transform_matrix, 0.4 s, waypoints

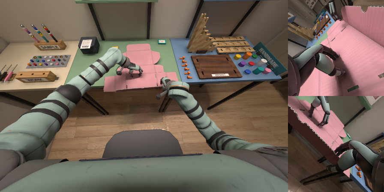R 436 -137 40, 15 1 -99, 99 6 15, 44, tips 12 12 105, 18 68 105, 3 68 105. L 554 30 15, 0 0 -100, -19 98 0, 40, tips 12 -13 105, 18 -65 106, 3 -65 105. Base. Camera 124 -4 545, 45 -2 -89, -4 -100 1
right matrix: -0.060 0.987 0.146 0.436 0.998 0.059 0.010 -0.137 0.001 0.147 -0.989 0.040; gripper: 0.044; thumb: 0.012 0.012 0.105; index: 0.018 0.068 0.105; middle: 0.003 0.068 0.105
left matrix: -0.982 -0.191 0.003 0.554 -0.191 0.982 -0.002 0.030 -0.003 -0.002 -1.000 0.015; gripper: 0.040; thumb: 0.012 -0.013 0.105; index: 0.018 -0.065 0.106; middle: 0.003 -0.065 0.105
base: 0.000 0.000 0.000

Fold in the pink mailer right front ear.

right matrix: -0.060 0.988 0.145 0.438 0.998 0.059 0.011 -0.138 0.003 0.145 -0.989 0.019; thumb: 0.013 0.011 0.105; middle: 0.003 0.067 0.105
left matrix: -0.981 -0.196 -0.002 0.552 -0.196 0.981 -0.001 0.032 0.002 0.000 -1.000 0.000; gripper: 0.039; thumb: 0.022 -0.015 0.105; index: 0.017 -0.066 0.106; middle: 0.003 -0.067 0.106
